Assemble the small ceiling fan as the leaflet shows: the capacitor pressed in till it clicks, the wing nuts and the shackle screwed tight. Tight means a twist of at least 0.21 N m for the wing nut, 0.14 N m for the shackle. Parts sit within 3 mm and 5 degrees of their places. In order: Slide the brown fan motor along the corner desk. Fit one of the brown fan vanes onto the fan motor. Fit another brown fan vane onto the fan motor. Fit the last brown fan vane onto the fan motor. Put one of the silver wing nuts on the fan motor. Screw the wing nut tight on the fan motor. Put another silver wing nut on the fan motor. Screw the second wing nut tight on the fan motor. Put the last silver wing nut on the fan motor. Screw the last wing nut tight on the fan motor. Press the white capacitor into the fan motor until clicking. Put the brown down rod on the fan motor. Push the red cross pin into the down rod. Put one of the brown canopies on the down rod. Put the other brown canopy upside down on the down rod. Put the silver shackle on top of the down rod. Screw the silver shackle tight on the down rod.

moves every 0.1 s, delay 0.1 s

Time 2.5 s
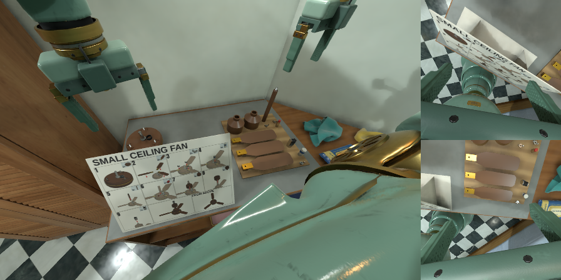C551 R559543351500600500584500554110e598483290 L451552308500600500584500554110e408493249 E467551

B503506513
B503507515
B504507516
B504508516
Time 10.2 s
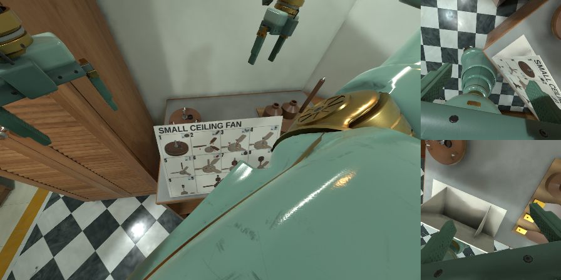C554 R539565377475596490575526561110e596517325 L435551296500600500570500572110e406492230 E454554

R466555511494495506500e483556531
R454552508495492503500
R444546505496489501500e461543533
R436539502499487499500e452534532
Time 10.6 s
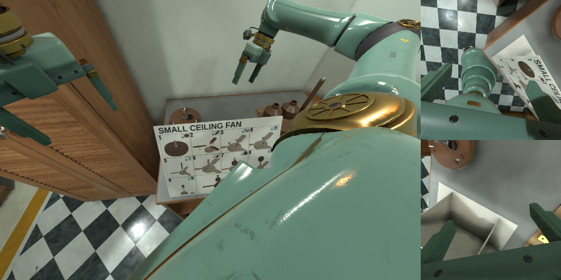C554 R524588381470593478567537565110e584540339 L435551296500600500570500572110e406492230 E454554

R432528500502486497500e446523529
R432519498505485495500e441515526
R434510498507484494500e441506520
R439502498510485494500e443498516
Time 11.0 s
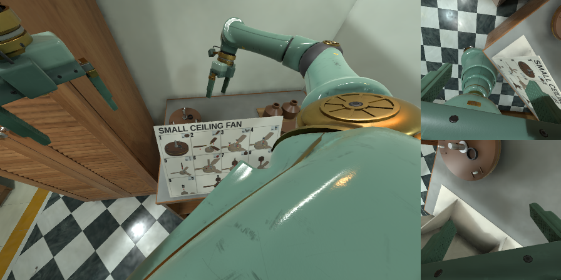C554 R496599381480595475553532579110e560547350 L435551296500600500570500572110e406492230 E454554

R445495499511486494500e447491511
R452491499512487493500e453487506
R460488500512489494500e459487503
R468487501511492495500e466486501
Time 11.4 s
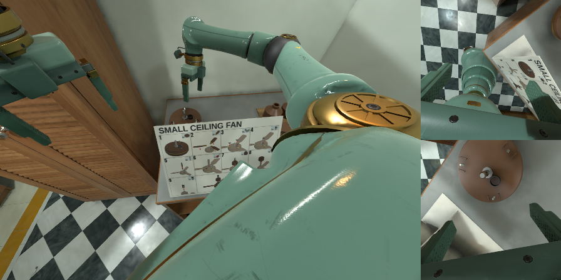C554 R473597380494599487537514592110e539542353 L435551296500600500570500572110e406492230 E454554

R475487501509494496500e474487499
R483490501507496497500e481490499
R491494500504497499500
R497497500502499500500
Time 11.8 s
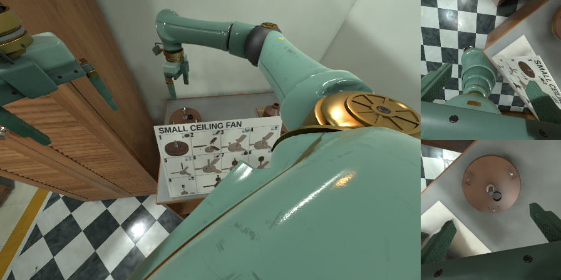C554 R464593381500600499530501595110e530538353 L435551296500600500570500572110e406492230 E454554

hold
hold
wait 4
R501499499
hold
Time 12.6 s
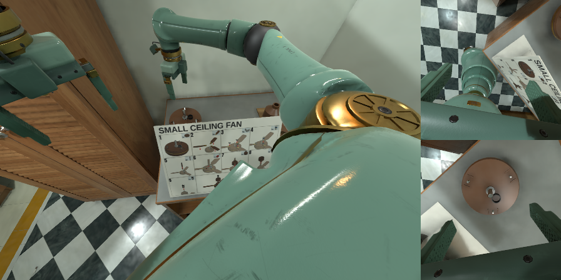C554 R463592381500600500530500596110e530538353 L435551296500600500570500572110e406492230 E454554

hold
hold
R500509500500500500486 L500500499500504500500
R499519500500500500463 L500500499500508500500
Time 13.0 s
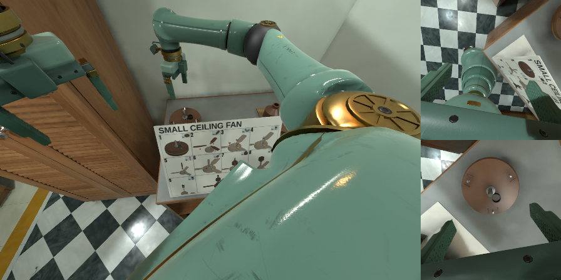C554 R463593381500600500530500596109e530538353 L435551296500600500571500570110e406492230 E454554

R499529499 L500499498500513500500
R499535498501500500472 L500499498500517500500
R501539499 L500499498500518500500
R501539500500500500493 L500499498500518500500
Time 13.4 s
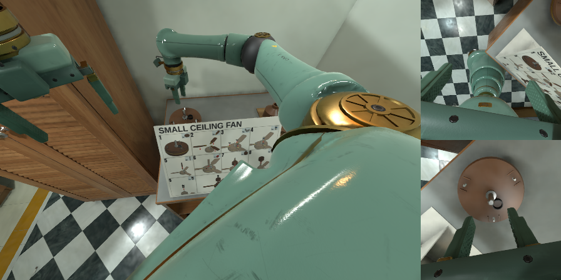C554 R463608381500600500530500596050e529545352 L435551296501600500585499553110e404495230 E454554

R500535500 L500499498500519501500
R499531499 L500499498500519500500
R499527499 L500499497500518500500
R500524499 L500499497500518500500
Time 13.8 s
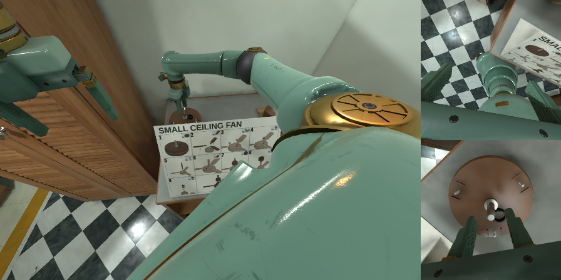C554 R463622381501600499530500595042e527552351 L435550295500600500596500527110e402498230 E454554

R500519499 L501500497500519500500
R501513499 L501500497500519500500
R501506499 L500499497500518500500
L499499497500518500500
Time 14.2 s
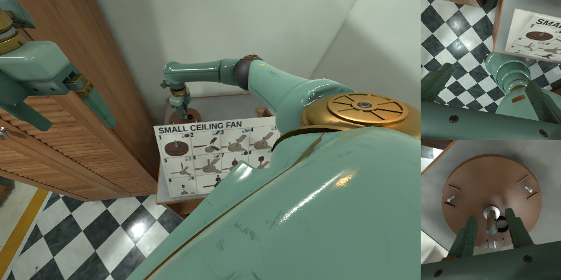C554 R463628380500600500530500596042e526556350 L435550294500600500600500499110e400501230 E454554

L500499498500518500500
L500499498499517501500
L501499499499514500500
L501499499500510500500
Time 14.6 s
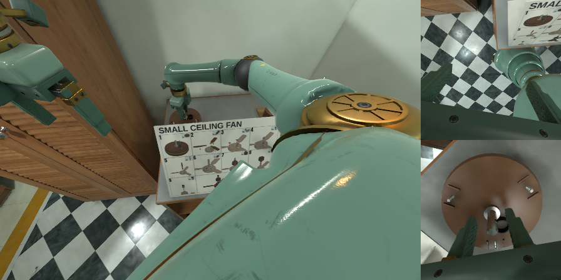C554 R463628380500600500530500595042e526556350 L435550294500600499597500475110e399503231 E454554

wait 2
L500500499500500500500
hold
R500499500500500500460
R500499500500500500460
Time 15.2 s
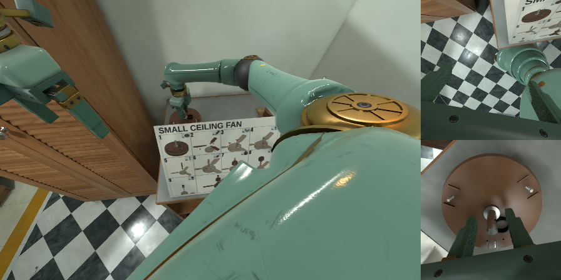C554 R463628380500600500530500595042e526556350 L435550293500600500596500471110e398504231 E454554

R500499499500500500460
R500500499500500500486
R500499499
R499494498500499500500
